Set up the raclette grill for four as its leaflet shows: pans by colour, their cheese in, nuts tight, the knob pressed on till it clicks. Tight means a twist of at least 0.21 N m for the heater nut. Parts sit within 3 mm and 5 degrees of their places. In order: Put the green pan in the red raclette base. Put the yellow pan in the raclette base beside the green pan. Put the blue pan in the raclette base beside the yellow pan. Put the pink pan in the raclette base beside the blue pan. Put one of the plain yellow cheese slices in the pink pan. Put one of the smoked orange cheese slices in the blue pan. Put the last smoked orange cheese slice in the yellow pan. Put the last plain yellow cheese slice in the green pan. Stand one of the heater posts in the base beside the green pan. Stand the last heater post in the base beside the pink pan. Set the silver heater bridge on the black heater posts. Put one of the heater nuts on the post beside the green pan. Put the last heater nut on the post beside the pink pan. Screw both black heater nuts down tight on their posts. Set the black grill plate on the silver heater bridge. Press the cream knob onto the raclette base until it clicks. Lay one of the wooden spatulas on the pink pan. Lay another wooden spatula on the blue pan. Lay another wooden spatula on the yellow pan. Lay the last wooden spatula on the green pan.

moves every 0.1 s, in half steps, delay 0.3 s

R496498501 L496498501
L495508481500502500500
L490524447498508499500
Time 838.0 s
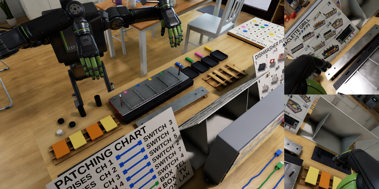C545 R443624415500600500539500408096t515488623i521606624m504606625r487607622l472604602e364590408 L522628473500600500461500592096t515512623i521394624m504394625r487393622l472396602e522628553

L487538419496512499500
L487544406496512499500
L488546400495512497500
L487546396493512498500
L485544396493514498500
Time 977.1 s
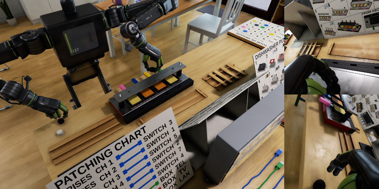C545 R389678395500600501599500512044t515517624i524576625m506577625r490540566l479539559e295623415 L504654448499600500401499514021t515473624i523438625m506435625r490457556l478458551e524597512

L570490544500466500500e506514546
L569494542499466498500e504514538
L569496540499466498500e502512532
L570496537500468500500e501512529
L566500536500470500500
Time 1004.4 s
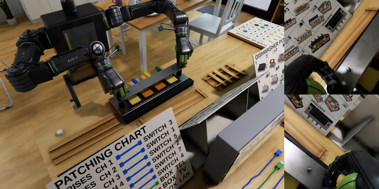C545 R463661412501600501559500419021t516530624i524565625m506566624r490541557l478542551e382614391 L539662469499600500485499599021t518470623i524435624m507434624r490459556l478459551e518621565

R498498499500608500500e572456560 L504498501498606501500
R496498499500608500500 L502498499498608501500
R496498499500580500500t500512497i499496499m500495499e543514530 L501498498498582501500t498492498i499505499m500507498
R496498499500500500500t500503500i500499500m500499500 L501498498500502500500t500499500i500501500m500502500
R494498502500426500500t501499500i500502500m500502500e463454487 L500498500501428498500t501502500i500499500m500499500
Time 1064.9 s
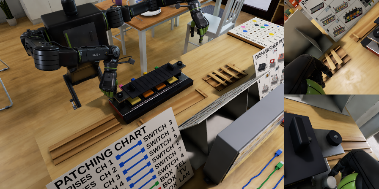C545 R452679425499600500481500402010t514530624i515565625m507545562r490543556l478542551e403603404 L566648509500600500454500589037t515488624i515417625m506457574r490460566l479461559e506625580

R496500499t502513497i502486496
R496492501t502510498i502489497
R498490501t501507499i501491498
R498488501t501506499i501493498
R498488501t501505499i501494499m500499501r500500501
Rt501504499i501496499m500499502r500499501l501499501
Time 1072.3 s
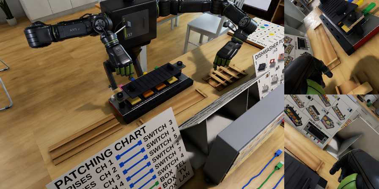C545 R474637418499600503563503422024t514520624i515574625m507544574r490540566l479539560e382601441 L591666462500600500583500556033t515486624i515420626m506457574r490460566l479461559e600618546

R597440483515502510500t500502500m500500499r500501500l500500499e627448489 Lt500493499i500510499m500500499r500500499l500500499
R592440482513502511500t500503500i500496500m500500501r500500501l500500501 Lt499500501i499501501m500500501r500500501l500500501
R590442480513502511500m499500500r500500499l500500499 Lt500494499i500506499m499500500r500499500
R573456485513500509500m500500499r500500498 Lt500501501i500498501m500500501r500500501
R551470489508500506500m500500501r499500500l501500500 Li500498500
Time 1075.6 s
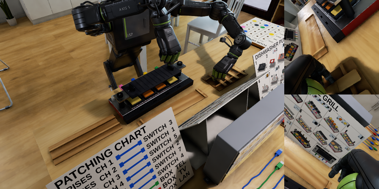C545 R515614411481595525558531425012t516528624i515567625m506543574r490540566l479539560e438582436 L592686462500600500583500556009t515470624i516436625m507456571r490460563l479461557e600626546

L496474499t501493499m500500497r500499498l500500498
L490452494498500499500
L464444483487500491500
L436448469479500483500t501493498m500499498r500499499l500499499
L413454461472498479500e502480506
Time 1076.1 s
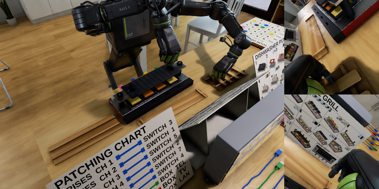C545 R515614411481595525558531425012t516528624i515567625m506543574r490540566l479539560e438582436 L592684462500600500583500556009t515470624i516436625m507456567r490460559l479460554e600625546

L404456457469498477500e499476498
L404458457467498478500r499499499e498476484
L406458457467500478500e495476474
L404456459467500478500
L404460466467498478500
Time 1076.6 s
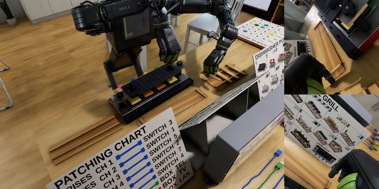C545 R514614411481595525558531425012t516528624i515567625m506543574r490540566l479539560e438581436 L576671453515597481582499557009t515470624i515436625m507455564r490459558l478459552e601620548

L403456464467498478500
L402462460467498478500
L404462457467498478500
L404460457467498478500
L406460459467498478500
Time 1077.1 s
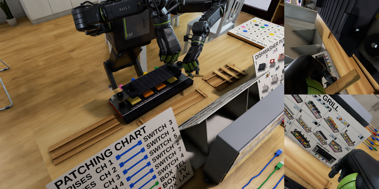C545 R514614411481595525558531425012t516528624i515567625m506543574r490540566l479539560e438582436 L551660441535582454581498558009t515470624i515436625m507455564r490458557l478459552e598614537

L407462461467498478500e444500405
L406462459467500478500
L410460456467500476500
L423464460470498479500
L438472469477498483500
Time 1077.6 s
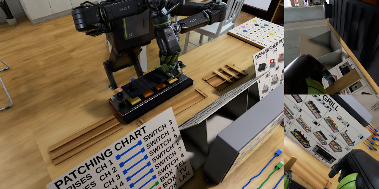C545 R514614410481595525558531425012t516528624i515567625m506543574r490540566l479539560e438582436 L526649429550556434580499560009t515470624i515436625m507455564r490458557l478459552e587614512

L467484484487500491500
hold
L501498504
hold
R499502504i500498500
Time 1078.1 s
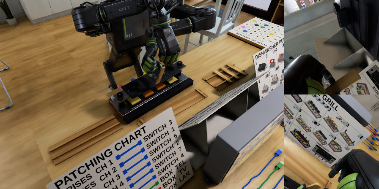C545 R514614410481595525558531425012t516528624i515567625m506543574r490540566l479539560e438582436 L508640418558532425579500561009t515470624i515436625m507455564r490458557l478459552e571614495

R495520505501496498500i500499500 L501498502
R492538508503492497500i500499500
R490542509e477516485
R490540509502498499500i500499500e480512489
R493534512t500504499i501494499m500500499r500500499l500500499
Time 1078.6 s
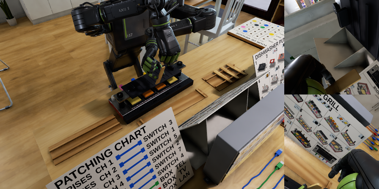C545 R514616411481595525559531425012t516528624i515566626m506543574r490540566l479539560e437583436 L508640419558531425579500561009t515470624i515436625m507455564r490458557l478459552e571614495

R493532514t499500500i500499500m500501500r500500501l501500500
R496518509t499500500r500500501
Rm500500501
R501498502
Rt500504500i500495500
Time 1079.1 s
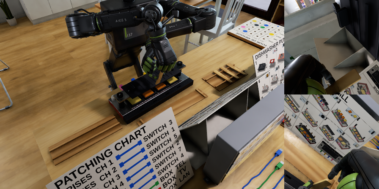C545 R512627413482595526561532428008t515530624i516562625m506543574r490540566l479539559e431587433 L508640419558531425579500561009t515470624i515436625m507455564r490458557l478459552e571614495

hold
R499498502t500504500i500494500
Rt500503501i501494500
Rt500503500i501494500
Rt500504500i501494500
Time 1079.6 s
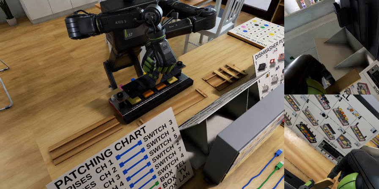C545 R512628413481595526561532428005t515532624i515560626m507543575r490540567l479539560e431587432 L508640419558531425579500561009t515470624i515436625m507455564r490458557l478459552e571614495

Rt500505500i501495500
hold
Rt500502499i500495498r500500499
Rt501507497i501490497m500500498r500500498l500500498
Rt501512495i502486495m500500497r500500497l500500497
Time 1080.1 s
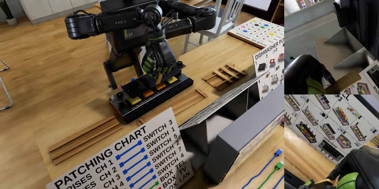C545 R511628413481595526561532428000t515536625i517553626m506543575r490540567l479539560e431587432 L508640419558531425579500561009t515470624i515436625m507455564r490458557l478459552e571614495

Rt501513495m500500497r500500497
R501498504t501514496i502486495m500500497r500500497l501500497
Rm500500497r500500497
Rm500500497r500500497l501500498
Ri502487495m500500497r500500497l500500498
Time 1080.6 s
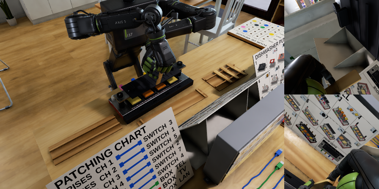C545 R511628413482595526561532428000t515536624i517551626m507544572r490540563l479539557e431587432 L508640419558531425579500561009t515470624i515436625m507455564r490458557l478459552e571614495

hold
Rm500500497r500501497l500500498
hold
Rm500500497l500501498
R502496506
